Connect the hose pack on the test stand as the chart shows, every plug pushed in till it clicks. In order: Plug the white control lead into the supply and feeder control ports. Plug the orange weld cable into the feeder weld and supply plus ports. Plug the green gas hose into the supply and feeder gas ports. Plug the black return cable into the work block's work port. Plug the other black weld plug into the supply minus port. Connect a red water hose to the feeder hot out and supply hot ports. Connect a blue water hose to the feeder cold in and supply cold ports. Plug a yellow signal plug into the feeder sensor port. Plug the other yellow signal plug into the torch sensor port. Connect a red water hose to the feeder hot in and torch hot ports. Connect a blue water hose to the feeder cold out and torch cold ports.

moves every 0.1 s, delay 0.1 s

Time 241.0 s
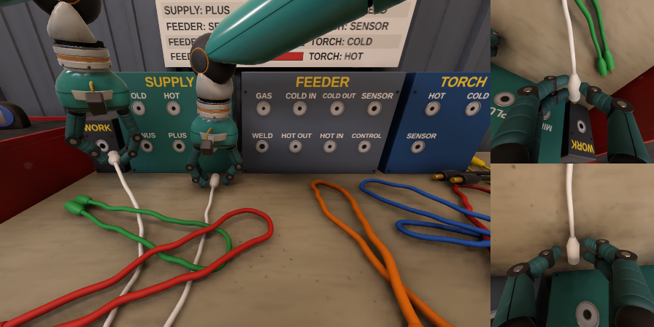C522 R484548341492598518400493496031t500476645i512524647m488524647e544469287 L439531330489598517415500448012t500518645i512488646m488490646e389471271 E500523

Rt500504501i500495500m500494500
hold
Rt500503501i500494500
Rt500504500i500494500m500494500
Rt500505500i500494500m500494500 Lt500469483m500528484
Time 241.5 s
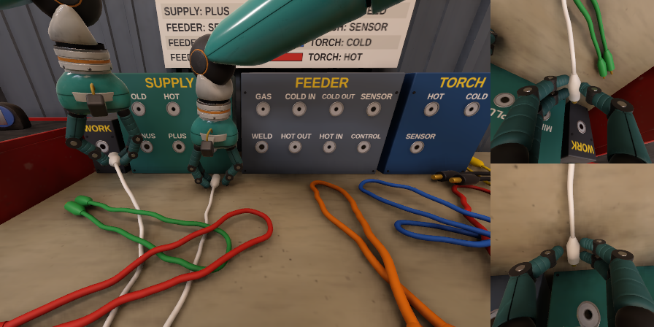C522 R484548342493598518400493496023t500478645i512519647m488518647e544469287 L439531330489598516415499448012t500518645i512488646m488490646e389471271 E500523

Ri500494500m500494500
Ri500494500m500494500
Rt500499500i500494500m500497500
R499506500t500501499i500498499m500498499
Rt500514495i500490496m500490496
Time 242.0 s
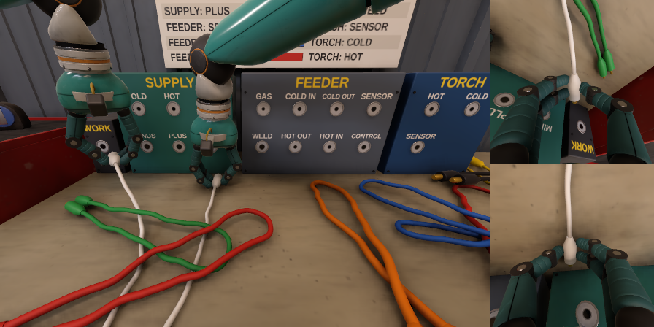C522 R484548342492598518400493496017t500478646i512513647m488512647e544469287 L439531330489598516415499448012t500518645i512488646m488490646e389471271 E500523

Rt500527488i500482491m500481491
Rt500535481i500475487m500475486
Rt500533482
hold
hold
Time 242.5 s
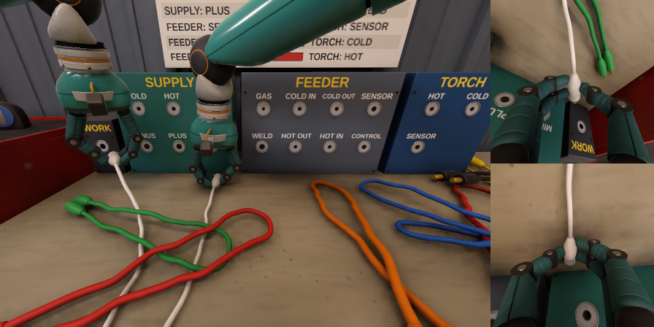C522 R484549342492598518400492496012t500482644i512512646m488511646e544469287 L439531330489598516415500448012t500518645i512488646m488490646e389471271 E500523

hold
R501495497
R501484495 L500499500
R500470495501500500500t500529485i500477489m500477489 L500495500
R500463493502500500500t500524489i500482492m500481491 L500490499502500501500
R500459493504501499500t500523490i500483492m500483492e509467498 L500481498504500502500
